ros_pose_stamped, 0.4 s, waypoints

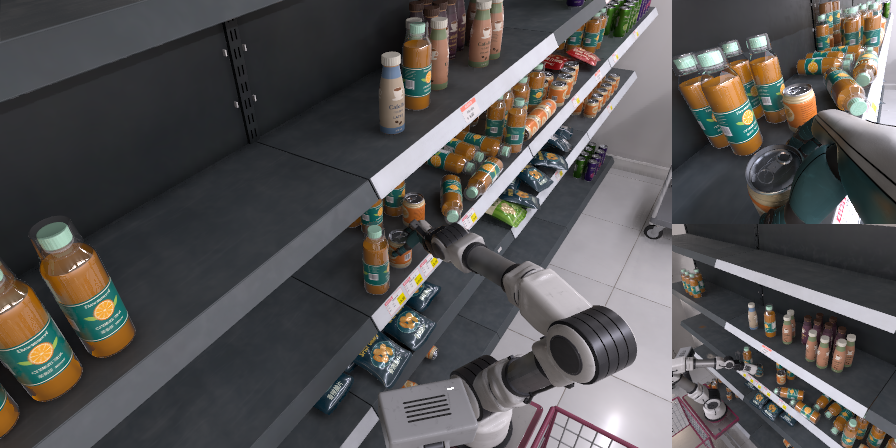R 597 -262 63, 69 18 -71, 25 -97 0, 58, tips 15 10 125, 21 83 125, 4 83 125, -13 78 121. Camera 44 597 916, 54 -59 -60, -78 -62 -9
pose: {position: {x: 0.5965, y: -0.2616, z: 0.0634}, orientation: {x: -0.916, y: -0.117, z: -0.380, w: 0.048}}
gripper: {position: 0.0584}
thumb: {thumb_x: 0.0153, thumb_y: 0.0095, thumb_z: 0.1247}
index: {index_x: 0.0207, index_y: 0.0829, index_z: 0.1252}
middle: {middle_x: 0.0037, middle_y: 0.0829, middle_z: 0.1252}
ring: {ring_x: -0.0125, ring_y: 0.0779, ring_z: 0.1214}

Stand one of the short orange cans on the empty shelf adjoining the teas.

pose: {position: {x: 0.5935, y: -0.2617, z: 0.0833}, orientation: {x: -0.916, y: -0.117, z: -0.381, w: 0.048}}
gripper: {position: 0.0439}
thumb: {thumb_x: 0.0172, thumb_y: 0.0458, thumb_z: 0.1166}
index: {index_x: 0.0202, index_y: 0.0612, index_z: 0.1215}
middle: {middle_x: 0.0039, middle_y: 0.0693, middle_z: 0.1222}
ring: {ring_x: -0.0127, ring_y: 0.0747, ring_z: 0.1206}
